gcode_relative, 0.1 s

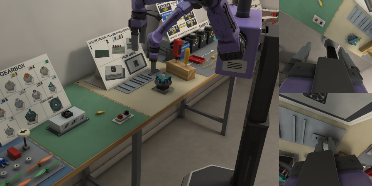R 540 -235 31, 0 0 -100, 17 -99 0, 20. L 481 251 374, 0 0 -100, 0 -100 0, 94. Base. Camera 31 1603 895, 27 -83 -48, -95 -32 2

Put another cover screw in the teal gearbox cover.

T1 G91 G1 X0.1 Y0.2 Z-0.6
